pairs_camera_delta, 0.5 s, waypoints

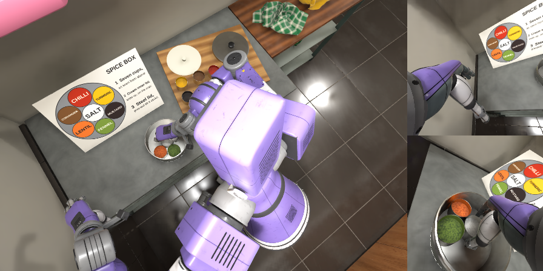R -165 21 1040, -6 25 97, -100 1 -6, 42, tips 15 8 124, 15 85 125, 6 44 72, -10 40 65. L -316 222 685, -5 25 97, 84 54 -9, 96, tips 15 12 123, 21 -106 124, 4 -106 125, -13 -107 122. Base. Camera 1060, 5 -25 -97

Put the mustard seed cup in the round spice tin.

R: position x=+0 y=-2 z=-6 grip=-1 thumb thumb_x=+0 thumb_y=+0 thumb_z=+0 index index_x=+0 index_y=+0 index_z=+0 middle middle_x=+0 middle_y=+0 middle_z=+2 ring ring_x=+0 ring_y=+0 ring_z=+2
